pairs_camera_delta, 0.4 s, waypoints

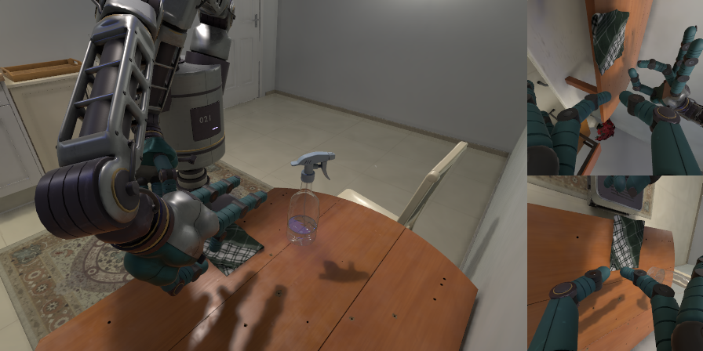R -121 168 631, 19 41 89, 54 -80 26, 20, tips 0 -26 232, 37 165 206, 0 23 234, -37 164 207. L -241 94 764, 39 78 -50, 37 -63 -68, 17, tips 0 24 232, 37 -164 207, 0 -21 234, -37 -161 210. Camera 1354, 2 -85 -53

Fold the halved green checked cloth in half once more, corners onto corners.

R: position x=-5 y=-4 z=-5 rotation rx=-1.4 ry=-1.4 rz=+0.9 grip=+1 thumb thumb_x=+0 thumb_y=-1 thumb_z=+0 index index_x=+0 index_y=+0 index_z=+0 middle middle_x=+0 middle_y=+1 middle_z=+0 ring ring_x=+0 ring_y=+0 ring_z=+0 | L: position x=-4 y=-4 z=+2 rotation rx=-0.3 ry=+0.2 rz=+0.2 thumb thumb_x=+0 thumb_y=+0 thumb_z=+0 index index_x=+0 index_y=+0 index_z=+0 middle middle_x=+0 middle_y=+0 middle_z=+0 ring ring_x=+0 ring_y=-4 ring_z=-4
